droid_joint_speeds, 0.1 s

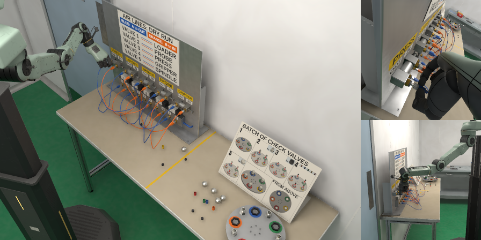R joints -8 54 37 -33 -104 128, 766 -24 187, 20 -3 -98, -49 -87 -7, 0, tips 23 42 129, 27 67 131, 8 54 75, -14 52 67. Torso joints 791. Base. Camera -844 -903 1464, 69 18 -70, 25 -97 0

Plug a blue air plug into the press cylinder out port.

[0.00, -0.02, 0.04, 0.00, -0.01, -0.01, 1.00, 0.000, 0.000, 0.000, 0.002, -0.001, -0.010, 0.000, 0.000, 0.000, 0.000, 0.000, 0.000, 0.000, 0.000, 0.000, 0.00]
